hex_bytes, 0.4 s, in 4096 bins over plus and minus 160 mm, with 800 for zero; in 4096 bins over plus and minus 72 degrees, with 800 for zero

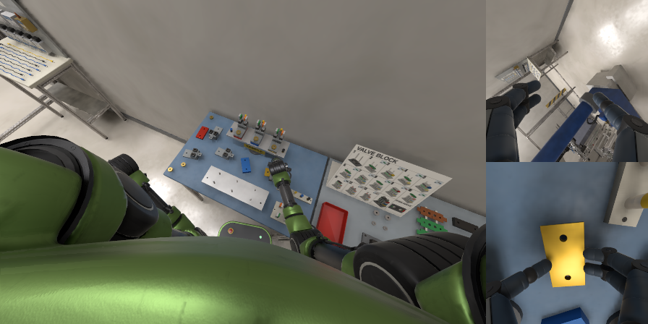R 185 939 377, 0 100 0, -23 0 -97, 41, tips 0 -29 129, 12 29 131, -12 29 131. L -520 624 248, -66 58 48, -1 64 -77, 79, tips 0 49 146, 12 -47 147, -12 -47 147. Base. Camera 958, 0 90 44, 100 0 0

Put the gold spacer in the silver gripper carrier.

7E886D689800800800CA38008008008008008008008008007FE8027FC8008008005DE800800800800800800800800800800800800
